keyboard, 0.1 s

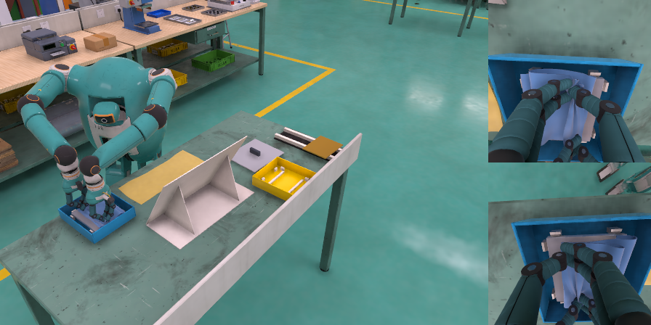R -629 1003 1148, 0 100 0, 62 0 79, 0, tips 0 0 142, 12 -5 142, -12 -4 145. L -522 1004 1086, 0 100 0, -62 0 -78, 0, tips 0 7 145, 12 -4 146, -12 -3 146. Base. Camera 1052, 0 57 82, 100 0 0

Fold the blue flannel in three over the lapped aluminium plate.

R> r5 w2 L> d1 r5 w1
